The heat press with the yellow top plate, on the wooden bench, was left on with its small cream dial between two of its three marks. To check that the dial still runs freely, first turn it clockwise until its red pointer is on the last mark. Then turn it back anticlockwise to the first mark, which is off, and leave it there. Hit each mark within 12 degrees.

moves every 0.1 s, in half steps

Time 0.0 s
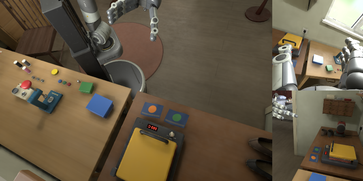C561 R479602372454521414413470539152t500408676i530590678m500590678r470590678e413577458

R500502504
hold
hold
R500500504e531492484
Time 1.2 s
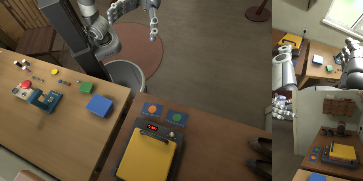C561 R479602372454521414413470539152t500408676i530590678m500590678r470590678e414566458

Re538464479
Re541464478
Re541464478
Re541464478
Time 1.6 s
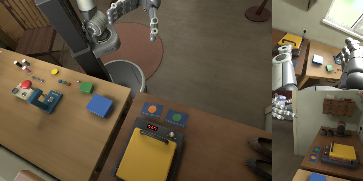C561 R479602372454521414413470540152t500408676i530590678m500590678r470590678e417558457

Re542464479
Re543464477
Re543464477
Re543466477
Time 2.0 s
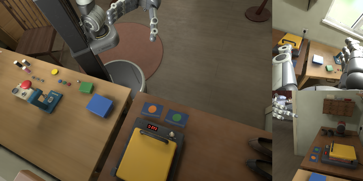C561 R479602372454521414413470540152t500408676i530590678m500590678r470590678e420549455

Re543468477
Re546468477
Re546468477
Re546468477
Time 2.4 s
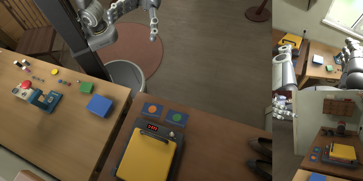C561 R479602372454521414413470539152t500408676i530590678m500590678r470590678e423541454

Re547468475
Re545472474
Re542478475
Re539486477
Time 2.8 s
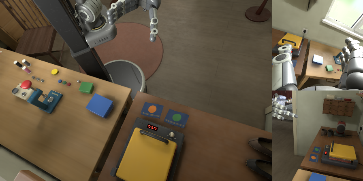C561 R479602372453521414413470540152t500408676i530590678m500590678r470590678e428533452

R502498505e534490477
Re533494479
hold
Re529502479
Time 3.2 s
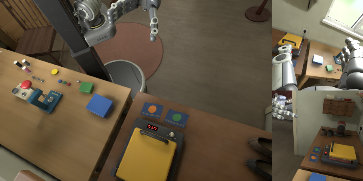C561 R479602372454521414413470539152t500408676i530590678m500590678r470590678e429530452

hold
hold
hold
hold
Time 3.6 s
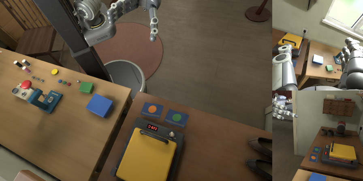C561 R479602372454521414413470539152t500408676i530590678m500590678r470590678e430530452

Ri500502499r500502499
Ri500511495r500511495
Ri500517491r500517491
Ri500523487r500523487
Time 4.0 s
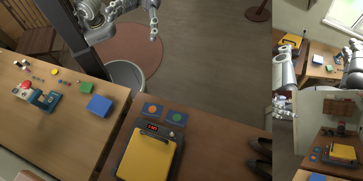C561 R479602372454521414413470539152t500408676i530603672m500590678r470603672e430530452

Ri500521487r500521487
Ri500518487r500518487
hold
hold
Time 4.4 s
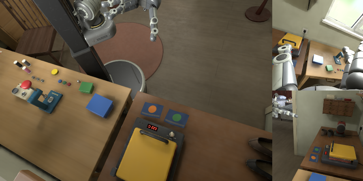C561 R479602372454521414413470539152t500407676i530622659m500590678r470622659e430530452

Ri500503497r500503497
R502502501503498504500t500509500m500492500
R504504497507496508500t500512500m500488500
R508510489517494515500t500511500m500489500
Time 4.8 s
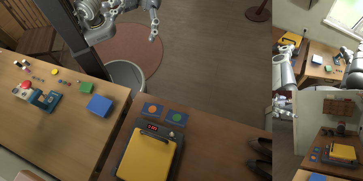C561 R479602371454522414414464536140t500417677i530622660m500580679r470622660e429530452

R515516476529488526500t500509499i500503497m500490499r500503497
R522522462539480538500t500507499m500489499
R529530452548472547500t500507499m500489499
R532534447552466552500t500506500m500488500
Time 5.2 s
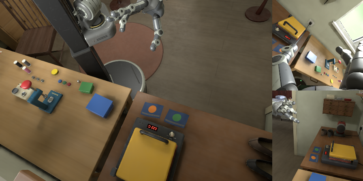C561 R484607363458533416425435512120t500425676i530621660m500568678r470621660e431530449

R533536445551462554500t500507500m500487500
R531540444551458554500t500508500m500487500
R532542442549456553500t500509500m500487500
R531544440548452550500t500509500m500487501
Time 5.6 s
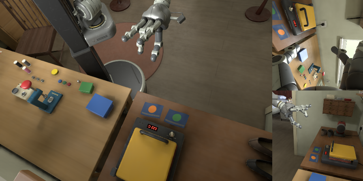C561 R492618348466551421467415459094t500434676i530621660m500551678r470621660e434531445

R532546438547448549500t500509500m500488501
R531550437543446547500t500509500m500488500
R531554435541444546500t500510500m500488500e544532419
R532556433538440544500t500510500m500487500e542538411
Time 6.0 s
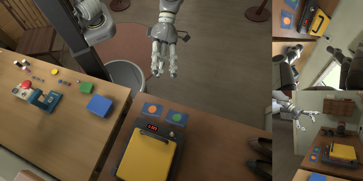C561 R499629334475565428521431430069t500444676i530621660m500537678r470621660e438534436

R531554435537440542500t500510500m500488500
R530554439534438538500t500511500m500494500
R527558440532438535500t500512500m500494500
R522562440528438533500t500512500
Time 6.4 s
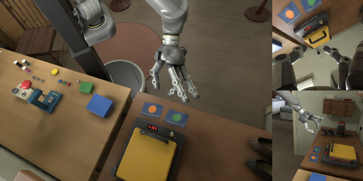C561 R506642319484576437569463438047t500456676i530621660m500527678r470621660e442540424

R521568439526436532500t500512500
R521572439523436530500t500512500
R520572440520438526500e514582381
R515572445518440523500t500505498i500502498m500491497r500502498
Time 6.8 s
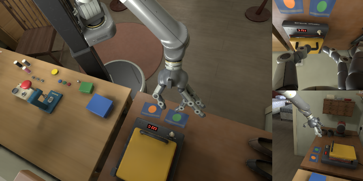C561 R511657306493584446596491474033t500469676i530621660m500525678r470621660e444549407

R508568455514450516500t500504500i500504497m500500499r500504497
R507560465511460513500t500504499i500503497m500496499r500503497
R504548475507470508500t500509498i500500499m500491497r500499500
R499540481504478505500t500501500i500502498m500501501r500502498
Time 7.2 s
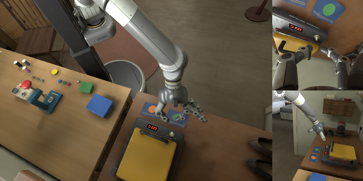C561 R513669297499588452600502501019t500474675i530622659m500517676r470622659e443558395

R498526490501488503500t500500501m500506502
R501514498500494500500
R501506503
R496502503500500500500
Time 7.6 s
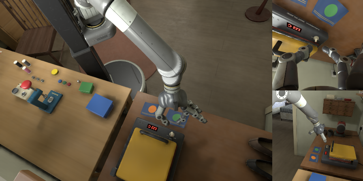C561 R513672296501588453600502506028t500473676i530625657m500524678r470624657e443561392

hold
hold
R500502504
hold
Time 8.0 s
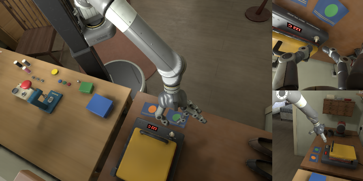C561 R513672296500588453600503506028t500473676i530625657m500524678r470624657e443561392

hold
R501502507
hold
R500500504
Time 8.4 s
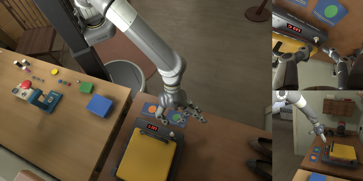C561 R513673297500588453600503506028t500473676i530625657m500524678r470624657e443561392

hold
hold
R498508499
R497520492
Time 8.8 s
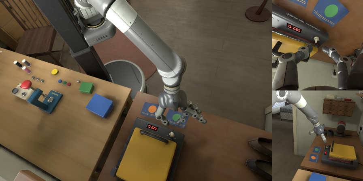C561 R513674296500588453600503506028t500473676i530625657m500524678r470624657e443561392

R498534483500498500500
R498542478
R498544478498498499500
R499542481
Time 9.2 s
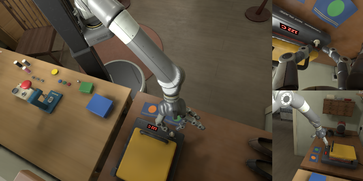C561 R513683290501588453600503507028t500473676i530625657m500524678r470624657e445567387

R498536483e516580452
R498530487
R497520492
R500512500500498500500
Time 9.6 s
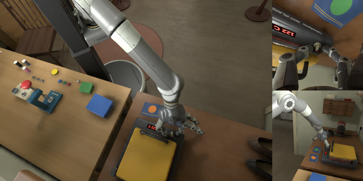C561 R512689287501588453600503507028t500473676i530625657m500524678r470624657e446573384

R501504503
hold
hold
hold
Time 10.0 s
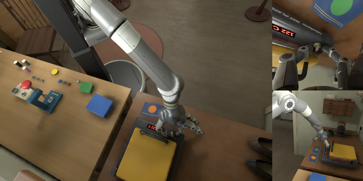C561 R512689287501588453600503508028t500473676i530625657m500524678r470624657e446573383

hold
hold
R500498504
hold
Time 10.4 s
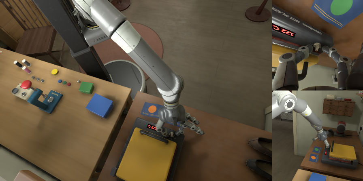C561 R512689287501588453600503508028t500473676i530625657m500524678r470624657e446573383

hold
hold
R501500503t500505500m500494500
R502502501
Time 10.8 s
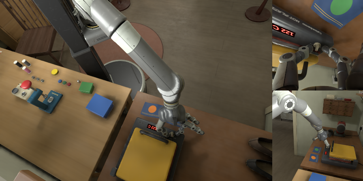C561 R513689287501588453600503508024t500475676i530625657m500522678r470624657e446573383

Rt500505500m500494500
Rt500505500m500494500
Rt500505500m500494500
Rt500505500m500494500
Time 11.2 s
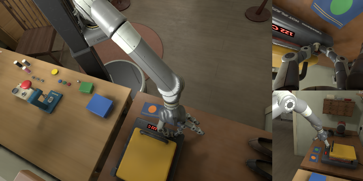C561 R513689287501588453600503508011t500480676i530625657m500515678r470624657e446574383

Rt500505500m500494500
Rt500500499m500494500
Rt500504498i500499501m500494497r500499501
Rt500511495i500494505m500484491r500494505
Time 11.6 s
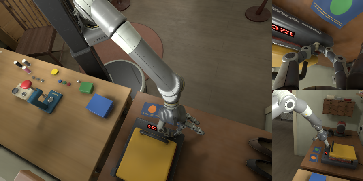C561 R513689287501588453600502508007t500481676i530625657m500511679r470624657e446574383

Rt500518492i500493506m500475486r500493506
Rt500519492i500492506m500473485r500492506
R500500504498506499500i500492506r500492506
R501500503498514499500i500492506r500492506
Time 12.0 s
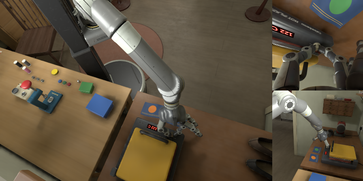C561 R513689286501588453600502506005t500482675i530616664m500511678r470615664e446574383

R503500504500524500500i500492505r500492505
R503500504500532500500i500492505r500492505
R503500504498536499500i500492505r500492505
R503500504498538499500i500492505r500492505
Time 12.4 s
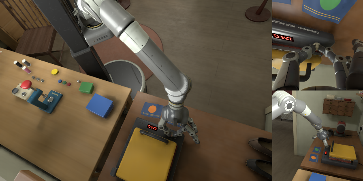C561 R513689286491588454598500479005t500483675i530605671m500511678r470605671e452577385

R503498504499538502500i500492505r500492505
R504498505499536502500i500493504r500494503
R503498504498536499500
R503498504498536499500
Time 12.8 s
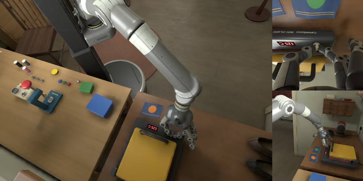C561 R513689286479589459588499453005t500483675i530597676m500511678r470597675e459583385

R501502507499536497500r500497501
R499506511500536496500
R494510515501534494500
R493514519499532493500
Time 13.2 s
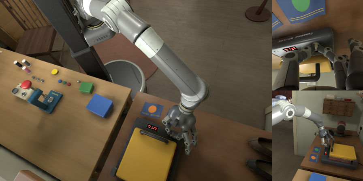C561 R513689286474590465571493430003t500480676i530597676m500507676r470595676e464590385

R489518521499532493500t500520491m500477487
R487522525498532495500m500480489
R486522527498534495500e520598479
R487524529498534495500
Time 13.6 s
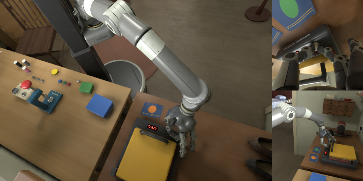C561 R513689286472590468550486414003t500482676i530597676m500508676r470595676e465594384

R487524529498530495500
R487524529497526496500
R487524529499520497500
R487526529500512500500m500476488
